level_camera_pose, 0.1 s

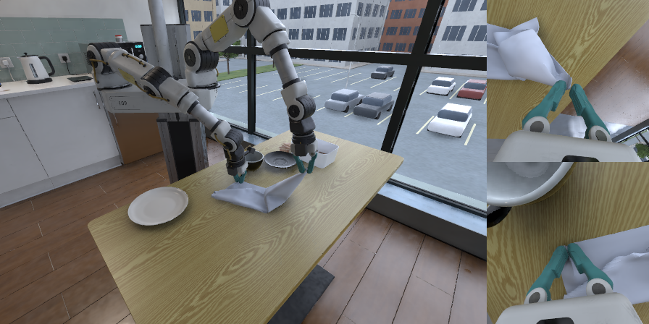R -25 523 763, 10 98 18, 87 0 -49, 1. L 193 388 620, 16 98 -14, 87 -20 -45, 6. Camera 1288, -1 50 86, 100 2 0
R494631441510598518587500451001 L548597405516598486587480455006

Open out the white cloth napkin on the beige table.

R493625441513599512588495452002 L549593405513598488588483457005
